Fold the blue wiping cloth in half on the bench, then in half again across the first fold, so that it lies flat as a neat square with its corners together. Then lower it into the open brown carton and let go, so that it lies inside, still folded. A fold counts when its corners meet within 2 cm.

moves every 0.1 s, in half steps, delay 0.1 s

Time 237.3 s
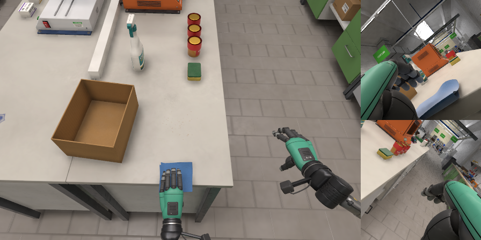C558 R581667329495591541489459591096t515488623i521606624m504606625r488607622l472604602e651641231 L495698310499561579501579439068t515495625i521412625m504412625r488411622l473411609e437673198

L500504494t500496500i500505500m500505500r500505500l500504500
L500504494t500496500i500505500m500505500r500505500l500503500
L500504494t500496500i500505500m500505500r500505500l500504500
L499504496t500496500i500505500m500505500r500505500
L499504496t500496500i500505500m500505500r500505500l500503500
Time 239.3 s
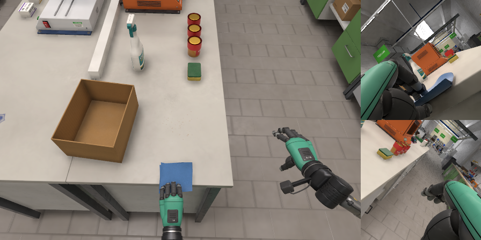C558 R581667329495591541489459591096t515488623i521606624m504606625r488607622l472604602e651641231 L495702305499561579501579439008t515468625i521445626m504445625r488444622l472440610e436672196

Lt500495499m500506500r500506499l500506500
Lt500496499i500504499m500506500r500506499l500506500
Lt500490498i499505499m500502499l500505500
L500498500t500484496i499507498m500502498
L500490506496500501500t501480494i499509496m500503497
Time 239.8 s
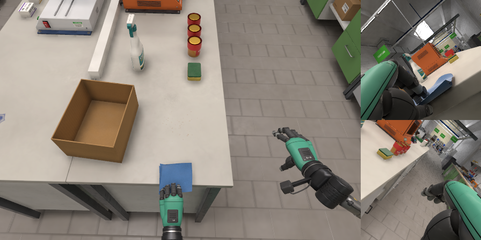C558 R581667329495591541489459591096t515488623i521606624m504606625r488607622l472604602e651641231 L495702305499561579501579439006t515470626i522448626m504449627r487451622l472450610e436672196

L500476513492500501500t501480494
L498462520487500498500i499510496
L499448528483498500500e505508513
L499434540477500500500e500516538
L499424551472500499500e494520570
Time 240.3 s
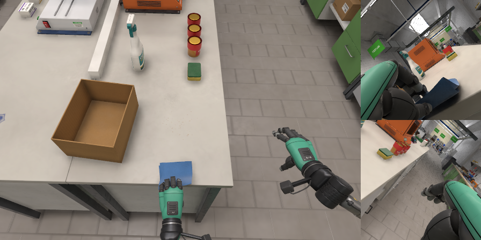C558 R581667329495591541489459591096t515488623i521606624m504606625r488607622l472604602e651641231 L495695310498568573501573432004t515467626i522447626m504449625r487451622l472451610e437673197

L497420558468502498500e493520602
L496418563466504499500
L490416558470506500500
L485412548475504500500
L478410539478504499500
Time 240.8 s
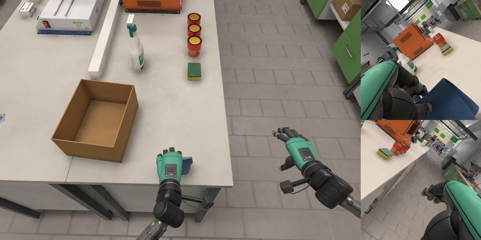C558 R581667329495591541489459591096t515488623i521606624m504606625r488607622l472604602e651641231 L494674324500586551500551414004t515467626i522448626m504449625r487451622l472451610e436677223

L474408534482504498500
L471408531487502498500
L469410527487502500500
L470418523489502499500
L473426520492500501500
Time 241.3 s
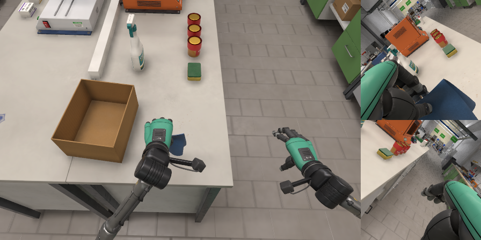C558 R581667329495591541489459591096t515488623i521606624m504606625r488607622l472604602e651641231 L486650333501593536497536407004t516468626i522448626m504449625r487451622l472451610e439671250

L478440516494500500500
L483454512
L489474506498500501500
hold
hold
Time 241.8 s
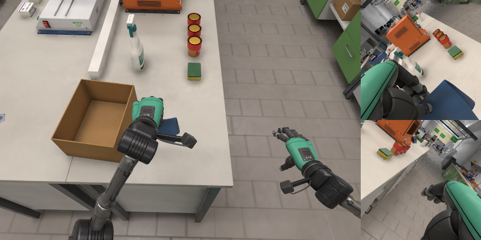C558 R581667329495591541489459591096t515488623i521606624m504606625r488607622l472604602e651641231 L481636337501595531497531405004t516468626i522448626m504449625r487451622l472451610e440663263

hold
hold
hold
hold
hold
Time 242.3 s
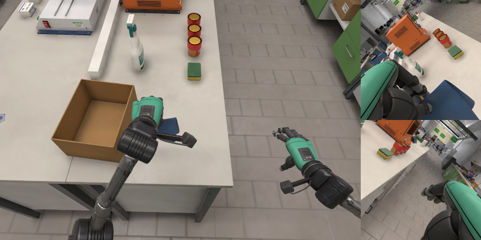C558 R581667329495591541489459591096t515488623i521606624m504606625r488607622l472604602e651641231 L481636337501595531497531405004t516468626i522448626m504449625r487451622l472451610e440663263

hold
hold
hold
hold
hold
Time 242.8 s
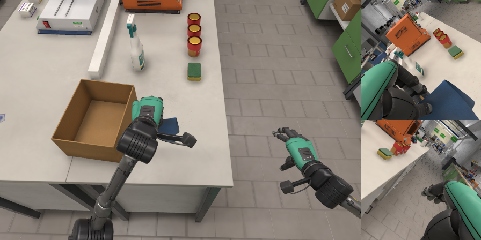C558 R581667329495591541489459591096t515488623i521606624m504606625r488607622l472604602e651641231 L481636337501595531497531405004t516468626i522448626m504449625r487451622l472451610e440663263

hold
hold
hold
hold
hold
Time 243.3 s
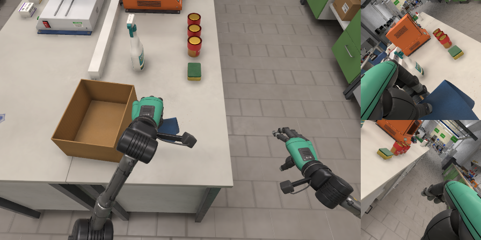C558 R581667329495591541489459591096t515488623i521606624m504606625r488607622l472604602e651641231 L481636337501595531497531405004t516468626i522448626m504449625r487451622l472451610e440663263

hold
hold
hold
hold
hold
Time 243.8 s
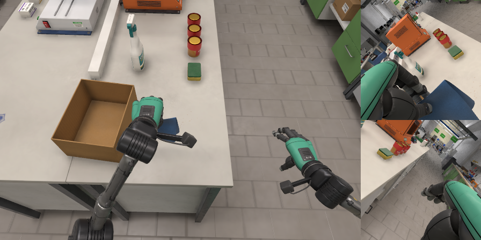C558 R581667329495591541489459591096t515488623i521606624m504606625r488607622l472604602e651641231 L481636337501595531497531405004t516468626i522448626m504449625r487451622l472451610e440663263

hold
hold
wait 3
L486498503
L468498505497502499500
L451498506496502499500
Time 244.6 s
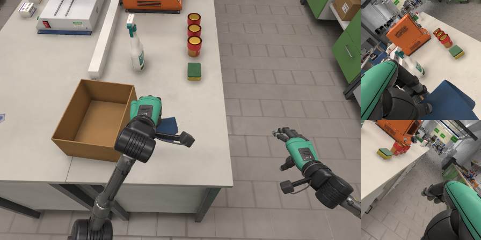C558 R581667329495591541489459591096t515488623i521606624m504606625r488607622l472604602e651641231 L479635338501595531497531405004t516468626i522448626m504449625r487451622l472451610e440663263

L439498508496502501500
L425498511494502502500
L416498514492502501500
L410498514494504500500
L410500514494504500500
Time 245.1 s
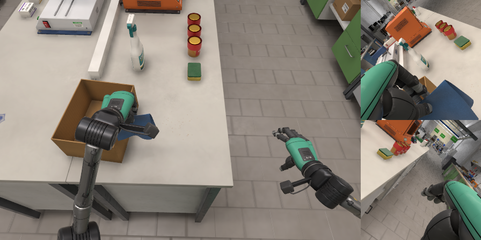C558 R581667329495591541489459591096t515488623i521606624m504606625r488607622l472604602e651641231 L460635340501597525494525403004t516468626i522448626m504449625r487451622l472451610e433661259

L410500516492502501500
L412500515490502501500
L413504517490502501500
L416510520490500501500
L423528522486500503500
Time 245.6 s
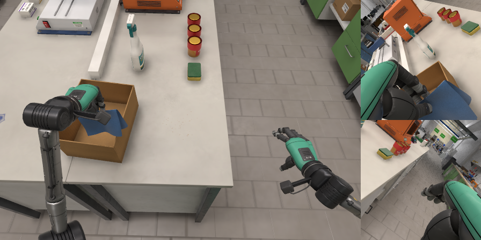C558 R581667329495591541489459591096t515488623i521606624m504606625r488607622l472604602e651641231 L435636345502599516491517402004t516468626i522448626m504449625r487451622l472451610e426655258

L433546521482500502500
L458566514482500502500
L482580508482498504500
L496588506482498504500
L500590506482500502500
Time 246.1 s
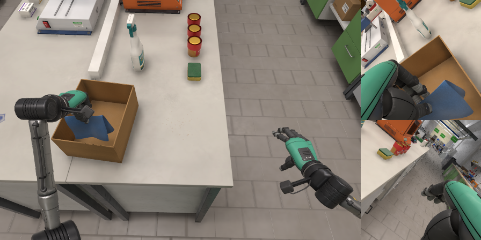C558 R581667329495591541489459591096t515488623i521606624m504606625r488607622l472604602e651641231 L423653348500600500492500400004t516468626i522448626m504449625r487451622l472451610e424653258

L501590508482500502500
L503588514482500502500
L505578532485500501500
L505566553490500501500
L509554569494500502500
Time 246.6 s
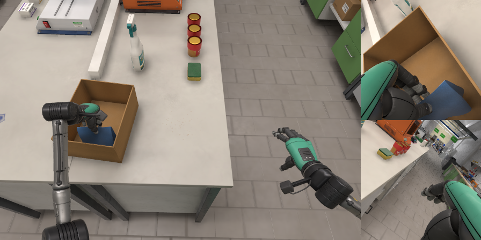C558 R581667329495591541489459591096t515488623i521606624m504606625r488607622l472604602e651641231 L423676353499599483492483402004t516468626i522448626m504449625r487451622l472451610e428655259

L508548573
L507548565504500501500
L506550555506500500500
L503548541506500500500
L503542528507500502500
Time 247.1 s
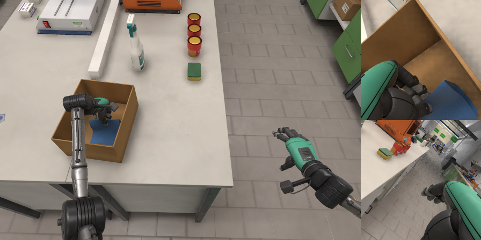C558 R581667329495591541489459591096t515488623i521606624m504606625r488607622l472604602e651641231 L425690370499598483492483402004t516468626i522449626m504449625r487451622l472451610e437649273

L501532516507500502500
L499522511
hold
Li498509497
L502506499
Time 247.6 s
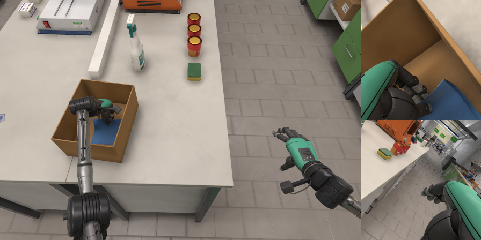C558 R581667329495591541489459591096t515488623i521606624m504606625r488607622l472604602e651641231 L425696374498599486491486401004t516468626i522449626m504450625r487451622l472451610e440648276

hold
hold
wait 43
L501490496497500499500
L501474491495500498500
L500458487491500499500
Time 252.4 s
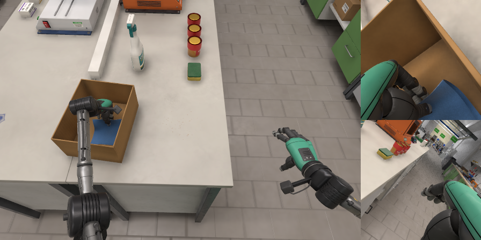C558 R581667329495591541489459591096t515488623i521606624m504606625r488607622l472604602e651641231 L425695373498599486491485401004t515468626i521449626m504450625r487451622l472451610e440648275

L498446482489500499500
L498438469485500501500
L497436454479500501500
L495448442477500501500
L493462437477500501500
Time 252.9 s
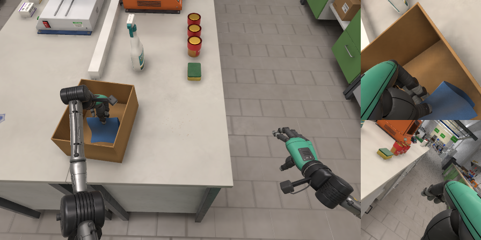C558 R581667329495591541489459591096t515488623i521606624m504606625r488607622l472604602e651641231 L425681366498596474492474404004t515468626i521449626m504450625r487451622l472451610e437645275

L494478439479502501500
L494486445483502500500
L497494454487500500500
L497500467490500501500
L499510485494500500500
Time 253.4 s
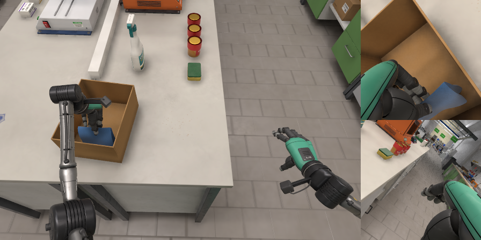C558 R581667329495591541489459591096t515488623i521606624m504606625r488607622l472604602e651641231 L423675350497591459492459409004t515468626i521449626m504450625r487451622l472451610e432647270

L501518502
L501524516500500500500
L503524528504500499500
L505522540506500498500
L504520549508500499500
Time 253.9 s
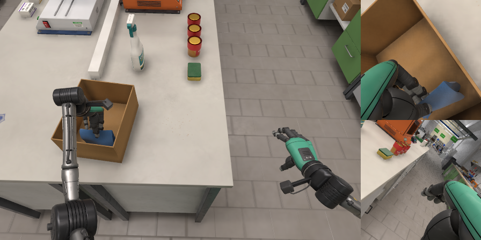C558 R581667329495591541489459591096t515488623i521606624m504606625r488607622l472604602e651641231 L423680352497591458492458410004t515468626i521449626m504450625r487451622l472451610e433647271

L505518553511500501500
L505518553513500500500
L507522552517500500500
L504526549521500499500
L502530544521500499500
